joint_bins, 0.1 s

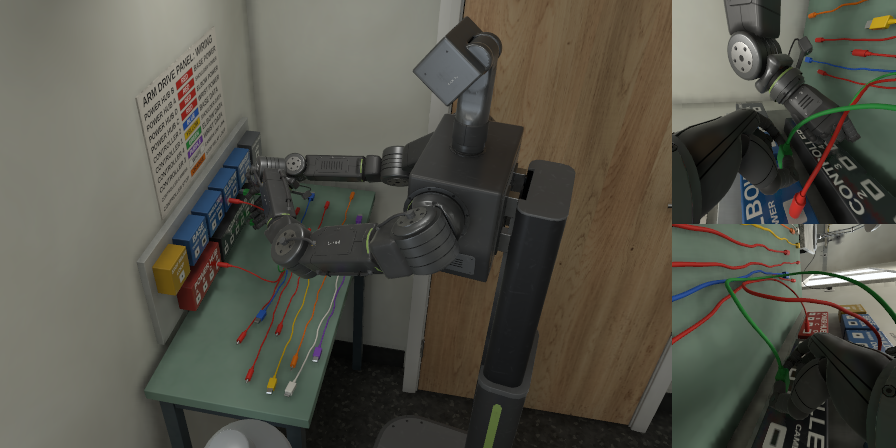R joints 40 25 -34 56 88 -56 -124, 645 -175 925, 64 15 -75, -21 98 2, 6, tips 14 26 91, 15 50 92, 5 38 53, -9 36 47, -18 36 43. L joints 59 -5 -62 61 34 -49 -39, 638 -151 1046, 64 10 -76, -11 99 4, 5, tips 15 -26 91, 16 -51 92, 5 -38 53, -9 -36 47, -19 -35 42. Torso joints 856. Base. Camera -96 1036 1975, 30 -74 -60, -93 -37 0

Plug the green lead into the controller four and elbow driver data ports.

128 128 128 128 128 128 128 0 128 128 128 128 128 128 128 128 128 128 128 128 128 128 128 128 128 128 128 128 128 128 0 128 128 128 128 128 128 128 128 128 128 128 128 128 128 128 128 128 128 128
